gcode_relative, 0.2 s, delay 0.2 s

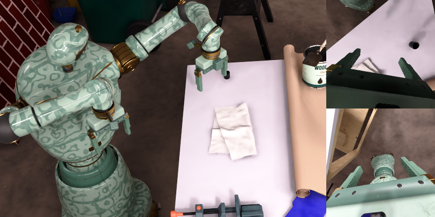R 475 -53 1067, -1 0 -100, 0 -100 0, 110. L 453 403 1031, -6 0 -100, 0 100 0, 110. Camera 1564 -522 2188, -64 40 -66, 62 77 -13

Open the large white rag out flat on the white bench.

T1 G91 G1 X-0.7 Y1.0 Z0.5
T2 G91 G1 X0.2 Y-0.6 Z-0.6
